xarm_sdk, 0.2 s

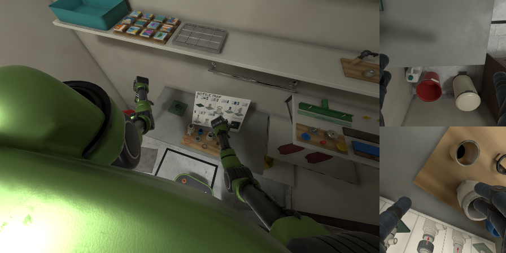R 548 -3 108, -3 2 -100, -75 65 4, 79, tips 0 -49 146, 12 47 147, -12 47 147. L 443 594 189, 0 0 -100, -100 0 0, 126, tips 0 75 145, 12 -74 147, -12 -74 147. Base. Camera 91 31 1019, 41 20 -89, 45 -89 0
right.set_servo_cartesian([548.3, -3.4, 108.0, 178.0, -0.4, -130.9])
right.set_gripper_position(536)
right.move_thumb(0.0, -49.2, 145.7)
right.move_index(11.5, 47.4, 146.6)
right.move_middle(-11.5, 47.4, 146.6)
left.set_servo_cartesian([442.7, 593.9, 188.7, 179.9, -0.1, -90.0])
left.set_gripper_position(850)
left.move_thumb(0.0, 75.2, 145.4)
left.move_index(11.5, -74.1, 146.5)
left.move_middle(-11.5, -74.1, 146.5)
base.move(0.0, 0.0, 0.0)

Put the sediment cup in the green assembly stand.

right.set_servo_cartesian([544.5, 9.6, 112.2, 178.1, -0.2, -130.4])
right.set_gripper_position(540)
right.move_thumb(0.0, -49.5, 145.7)
right.move_index(11.5, 48.5, 146.6)
right.move_middle(-11.5, 48.5, 146.6)
